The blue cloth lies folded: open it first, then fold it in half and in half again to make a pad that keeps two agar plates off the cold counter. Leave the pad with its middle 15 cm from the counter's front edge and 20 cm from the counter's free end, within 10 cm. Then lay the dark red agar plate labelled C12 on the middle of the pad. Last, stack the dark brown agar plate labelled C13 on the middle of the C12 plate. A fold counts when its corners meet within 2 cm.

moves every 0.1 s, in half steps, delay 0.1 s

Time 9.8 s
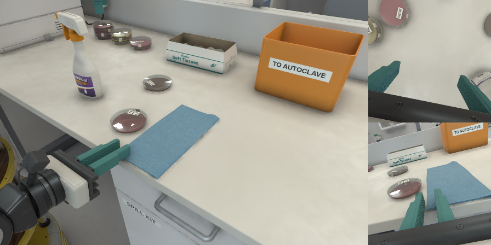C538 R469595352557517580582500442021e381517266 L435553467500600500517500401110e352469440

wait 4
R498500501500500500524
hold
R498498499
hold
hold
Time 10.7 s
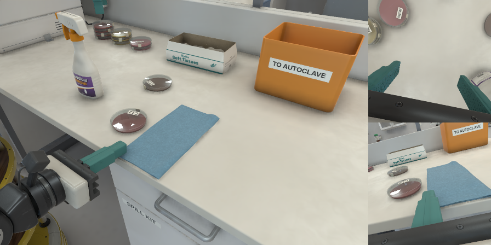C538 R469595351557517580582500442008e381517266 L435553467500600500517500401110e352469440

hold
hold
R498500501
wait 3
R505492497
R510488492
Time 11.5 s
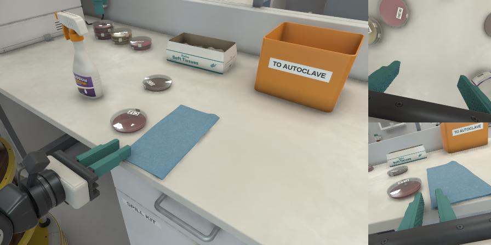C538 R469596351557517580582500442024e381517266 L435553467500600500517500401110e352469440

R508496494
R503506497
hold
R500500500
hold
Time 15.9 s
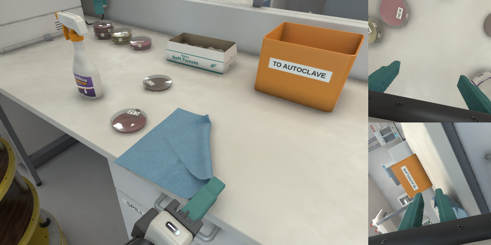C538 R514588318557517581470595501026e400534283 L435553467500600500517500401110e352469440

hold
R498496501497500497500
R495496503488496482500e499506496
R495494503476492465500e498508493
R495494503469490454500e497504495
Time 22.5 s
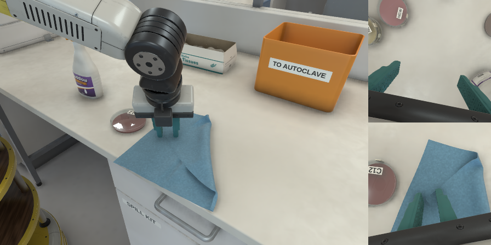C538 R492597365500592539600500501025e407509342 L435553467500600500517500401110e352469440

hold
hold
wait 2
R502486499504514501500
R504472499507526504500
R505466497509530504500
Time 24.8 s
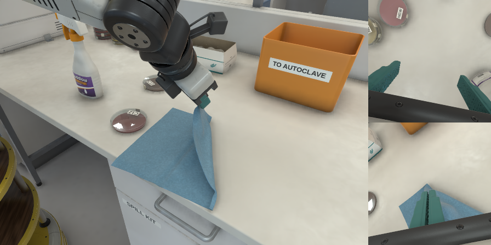C538 R514575364535579551557525422002e404502340 L435553467500600500517500401110e352469440

R568500500525558500500
R569510498525560498500
R567522497524560496500
R568538500521558489500
R564554500517556484500
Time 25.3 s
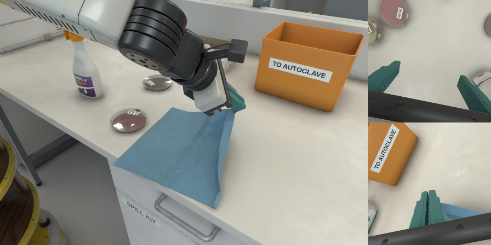C538 R533578364561568541509546412002e406507343 L435553467500600500517500401110e352469440

R548556498513548483500
R530546498506536485500
R511528497502520492500
hold
hold
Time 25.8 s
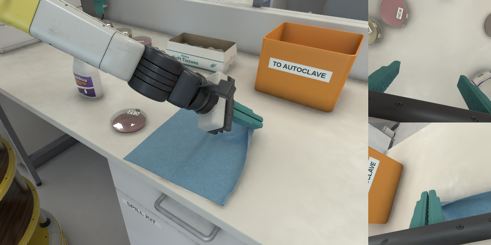C538 R543589363579557523486553416002e409514348 L435553467500600500517500401110e352469440

hold
hold
hold
R494500498
hold
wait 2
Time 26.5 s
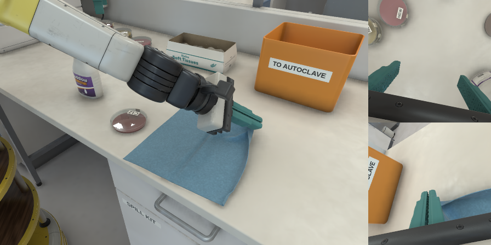C538 R543590363579557523486553416002e408514347 L435553467500600500517500401110e352469440

R496498499500500500524
hold
hold
hold
hold
hold
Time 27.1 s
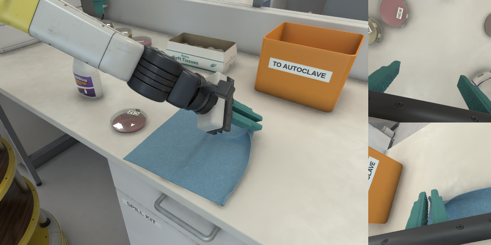C538 R543590363578557524486553416009e408514348 L435553467500600500517500401110e352469440

R496492499
R494468498
R493446494499496498500
R482442483489486493500e488466474
R472456466482476491500e487460447
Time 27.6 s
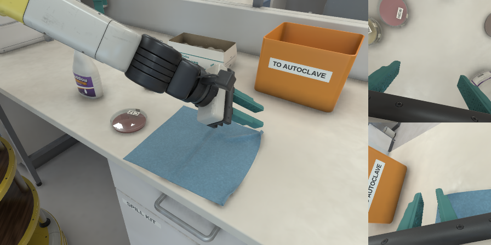C538 R543583363579557524488553416026e407510348 L435553467500600500517500401110e352469440

R464476455476466488500e488466427
R458494454474460483500e491478417
R457502451472460480500
R457502451473460478500
R455502451473460476500
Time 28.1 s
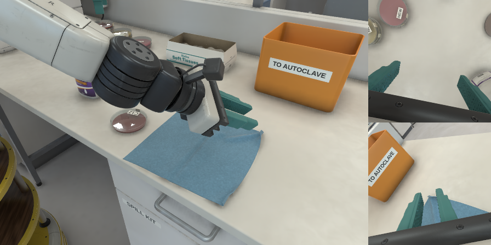C538 R534578352577553535521532407026e403500329 L435553467500600500517500401110e352469440

R457502451473460476500
R460502456475464477500
R466502464478470480500
R479500478489482489500
hold
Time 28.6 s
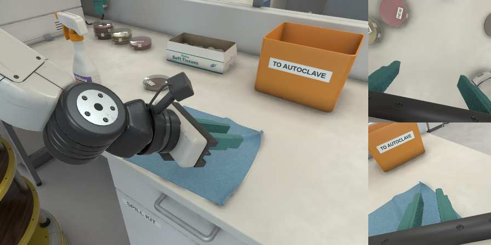C538 R523579340573547549555502416026e399498314 L435553467500600500517500401110e352469440

hold
R498500501
R499502498502498499500
R503508488513490491500
R506514477523480483497
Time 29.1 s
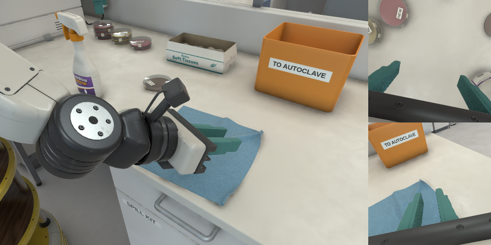C538 R523579339572545553558501419026e399499313 L435553467500600500517500401110e352469440

R509520467530474479500
R509522465533472478500
R506524469530474479500
R505526472526478480500
R503530480521482483500
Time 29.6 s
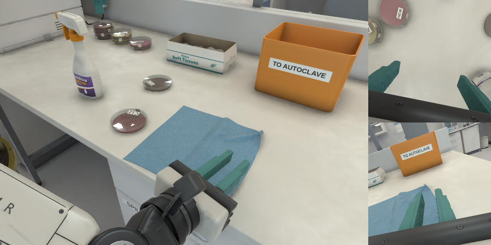C538 R525585331563519575575508434023e407528299 L435553467500600500517500401110e352469440

R500540492513490491500
R499540502
R499530504
R498520501
hold
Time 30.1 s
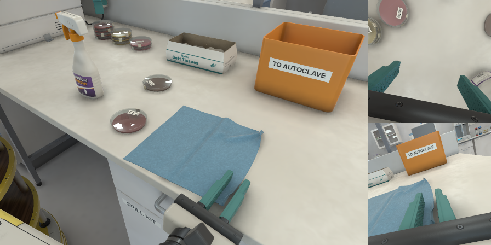C538 R527595329558506582581509442023e409557298 L435553467500600500517500401110e352469440

R496502501
hold
R496502501500500500500
hold
hold
R488502507499500502478
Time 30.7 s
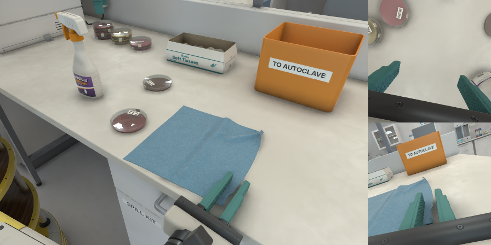C538 R527596328558505582581508442022e409559298 L435553467500600500517500401110e352469440

R480502511
R480502511
hold
hold
hold
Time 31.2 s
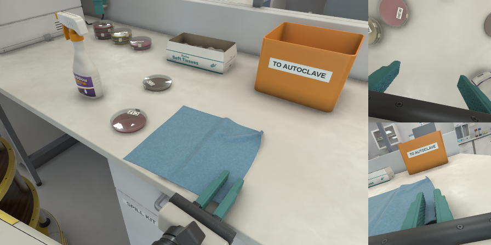C538 R525596330558506581581508442019e409552297 L435553467500600500517500401110e352469440

hold
hold
hold
R493478504495500495500
R488452507492500490500
R476428512492500490500
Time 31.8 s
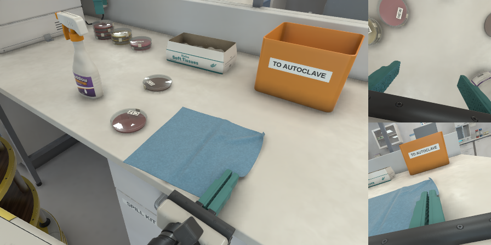C538 R524593330558506581581505442003e409550297 L435553467500600500517500401110e352469440

R466420518493498494500
R466430520497498497500
R473448518
R485472510
R493490504
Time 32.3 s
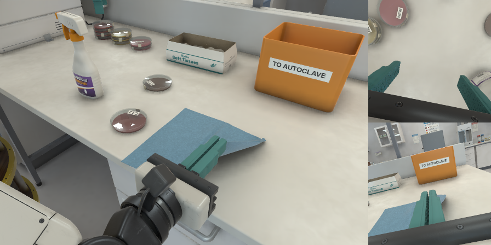C538 R517576335558506581581500442003e405525296 L435553467500600500517500401110e352469440

hold
hold
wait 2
R499498502
hold
hold
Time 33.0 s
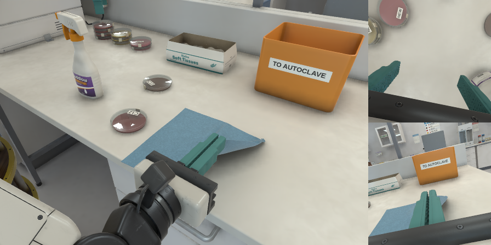C538 R517576335558506582582500442003e405524296 L435553467500600500517500401110e352469440

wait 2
R474480514496500499500e487466494
R448466525490500497500
R431466533478498480500
R428480539465494460500
R432492538458492447500
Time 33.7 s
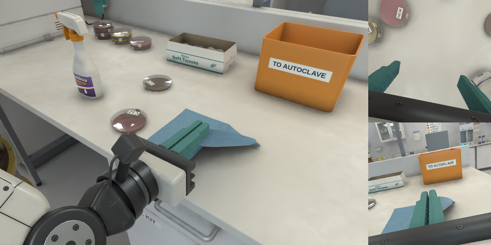C538 R510572338558508581581495442003e399511296 L435552467500600500517500401110e352469440

R439500534457490443500
R447508529456490441500
R451514528456490441500
R452520526456490441500
R455524523456490441500
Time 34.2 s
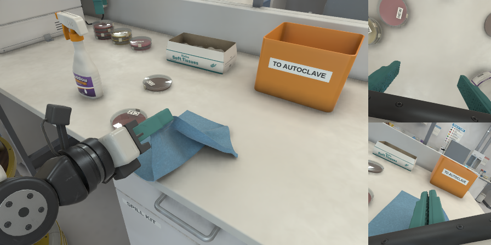C538 R494572348557511581567436462003e394499297 L435553467500600500517500401110e352469440

R457530522458490441500
R461534521458490441500
R464540519456490441500
R466542518458490441500
R474538514464492449500
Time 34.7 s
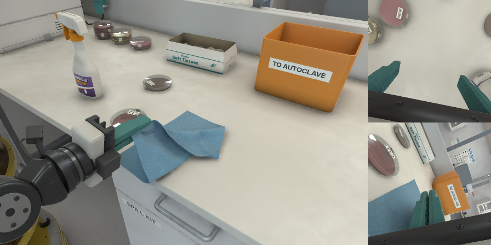C538 R482581354557513581516401505003e394499297 L435553467500600500517500401110e352469440

R481530509471494459500
R488516505483496477500
hold
hold
hold
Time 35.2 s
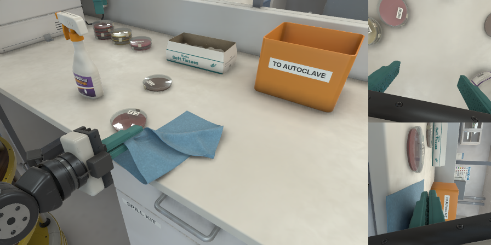C538 R477588356557513581486404525003e396502298 L435553467500600500517500401110e352469440

hold
R491502494
R487506486
R489504489
hold
hold
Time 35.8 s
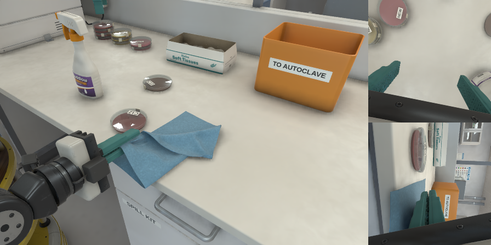C538 R476589354557513581486404525003e395502297 L435553467500600500517500401110e352469440

hold
R498498499500500500527
hold
hold
hold
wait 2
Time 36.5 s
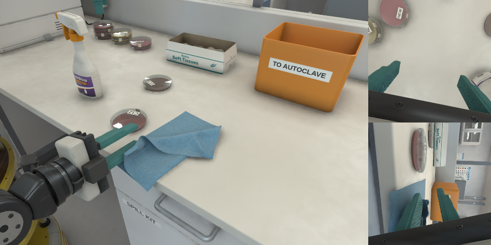C538 R476589354557513581486404525030e395502297 L435553467500600500517500401110e352469440

R500498500506502510500
R502496501518504525500
R502494499529506541500
R503494497534508550500
R503494497538510553500
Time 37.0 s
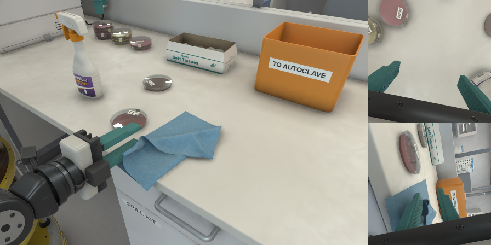C538 R477589354557514581510401510030e395502296 L435553467500600500517500401110e352469440

R502494499539510554500
R500494500539508556500
R498494499539508556500
R496494501537510555500
R496494501537510555500
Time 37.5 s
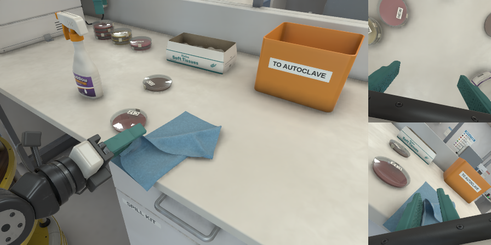C538 R477588354557513581557422473030e394502295 L435553467500600500517500401110e352469440

R498488501538510553500
R498480499539508554500
R498472499536508551500
R498470499530508543500
R498476499519504530500
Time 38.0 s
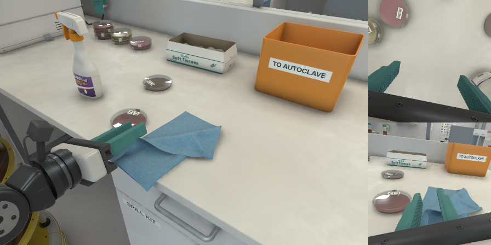C538 R477583354557514581581472448030e392499294 L435553467500600500517500401110e352469440

R498490499509502513500
hold
hold
hold
R519500499493510517500
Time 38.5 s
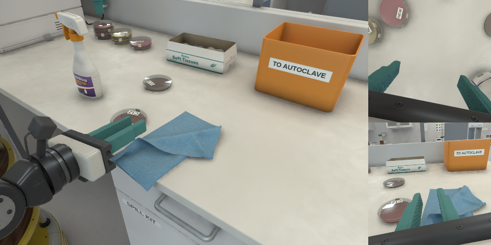C538 R477581354557514581582483445030e391497294 L435553467500600500517500401110e352469440

R542506497487520534497
R551506495485524540500
R552508493485528540500
R552506491484532537500
R552506491484534537500
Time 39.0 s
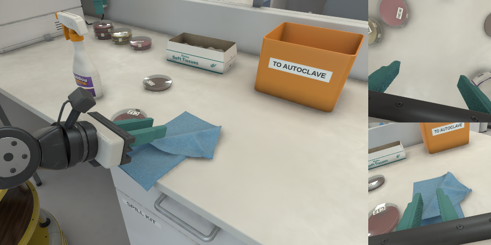C538 R489583352563541566572501431027e389489303 L435553467500600500517500401110e352469440

R550506492484536537500
R550506491484538535500
R548504490486538529500e519496594
R546504489487538527496e524506628
R546504491485538527500e526522650
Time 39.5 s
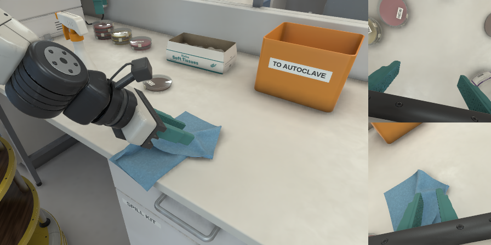C538 R504585349563568537543509410027e390484321 L435553467500600500517500401110e352469440

R546504491485540525500e529544655
R544512489486542523500e534570646
R540526490484540523500e538594624
R526540495486528515500
R509548498
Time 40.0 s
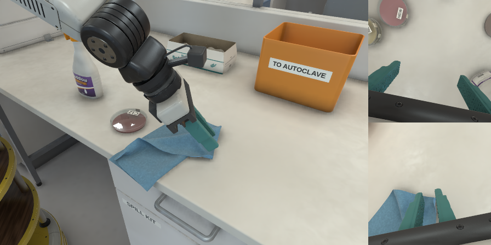C538 R515588347555583508510503401023e398497357 L435553467500600500517500401110e352469440

R497540495 L497498497
R495530497500502500500
R496516499
hold
hold
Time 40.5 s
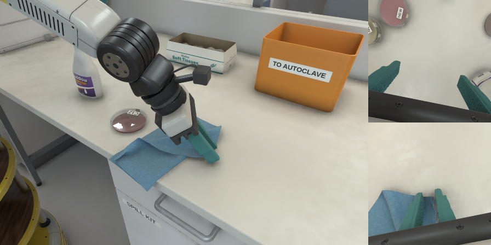C538 R517597347553585502504500400023e401505362 L435553467500600500517500401110e352469440

L498498499
R498502499500500500477
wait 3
R497502497
hold
hold
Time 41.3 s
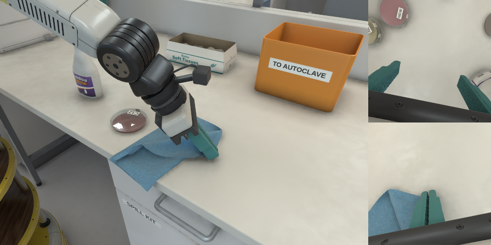C538 R517597347554584502504500400002e401505362 L435553467500600500517500401110e352469440

hold
R495480503492484498500
R493458511485466496500
R491438525477454492500
R486436538474446489500e473452485
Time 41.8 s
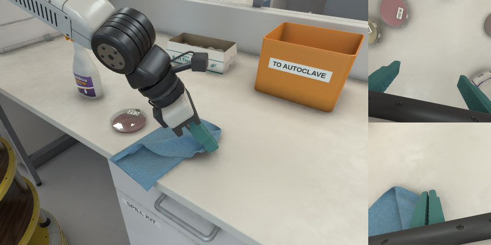C538 R516593348555584504517494402002e399501361 L435553467500600500517500401110e352469440

R480440551473444487500e471452484
R478450558471444486500e472458488
R477466571471444486500
R474480576471444486500
R473494578469444484500
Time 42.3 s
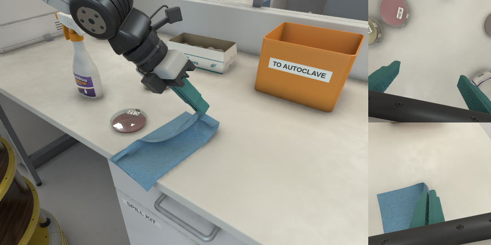C538 R511579365561578513563463432002e390488358 L435553467500600500517500401110e352469440

R471510577470446482500
R471534577478454482500
R474550574486462484500
R481552555493472488500
R487544534498484491500
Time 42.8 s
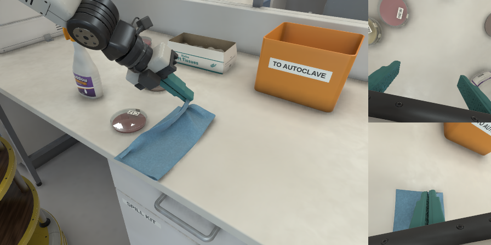C538 R505585384564573523576442471002e390485353 L435553468500600500517500401110e352469440

R492524514
R495506505502498499500
R496500499
hold
hold
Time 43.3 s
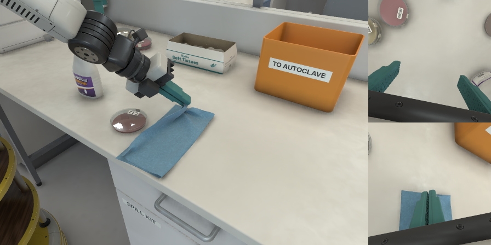C538 R503591389565570527576439477002e394488346 L435553467500600500517500401110e352469440

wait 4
R498498499
R492500506
R488504515
R484504521
R485504519
hold
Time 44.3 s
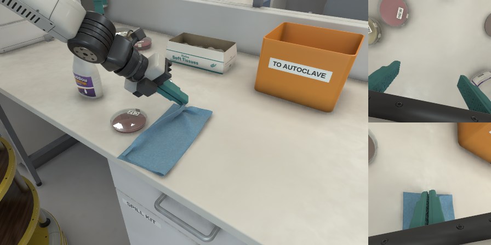C538 R502592392565571527576439477002e393488348 L435553467500600500517500401110e352469440

R496500501
hold
hold
R498498499
hold
R498498499500500500524
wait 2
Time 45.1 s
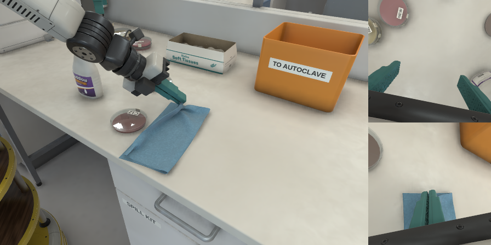C538 R500593394565571527576439477002e393488349 L435553468500600500517500401110e352469440

hold
hold
hold
R497484503
R494458513
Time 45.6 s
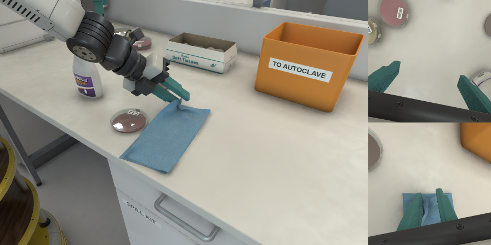C538 R500593394565571527576439477026e393488349 L435553467500600500517500401110e352469440

R491442504507502504507
R489442479519506513500
R491458450531510523517
R491478440537514531500
R490494435540514536509e517510436 L499500498
